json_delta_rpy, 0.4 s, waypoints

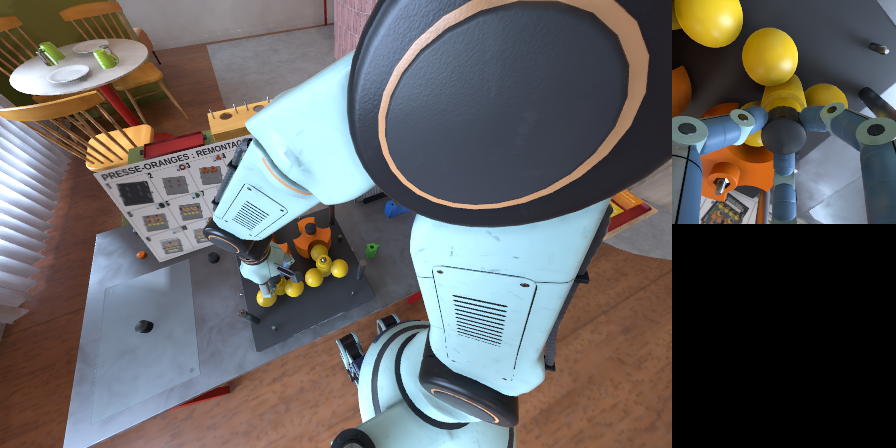R 275 257 935, 0 0 -100, -19 98 0, 28, tips 0 -23 146, 19 11 145, -19 11 145. Base. Camera 38 184 1489, 49 -21 -85, -38 -92 0

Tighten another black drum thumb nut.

{"arm": {"position": {"x": -1.0, "y": -0.7, "z": -0.1}, "rotation": {"roll": 0.0, "pitch": -0.1, "yaw": -38.5}, "grip": 0.10, "thumb": {"thumb_x": 0.0, "thumb_y": 6.4, "thumb_z": -2.5}, "index": {"index_x": -7.4, "index_y": -4.9, "index_z": -3.7}, "middle": {"middle_x": 8.1, "middle_y": -5.2, "middle_z": -3.6}}, "base": {"forward": -0.1, "left": -0.1, "turn_left": 0.0}}
